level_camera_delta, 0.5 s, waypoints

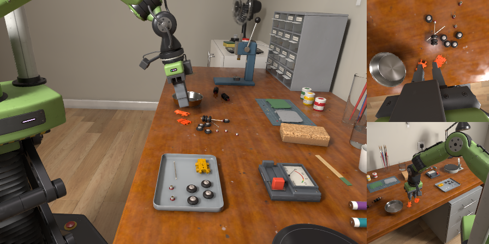R 8 265 752, 26 97 0, -4 1 -100, 24. Camera 319, 1 41 91, 100 -2 0

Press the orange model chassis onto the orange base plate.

R495497525508562527500
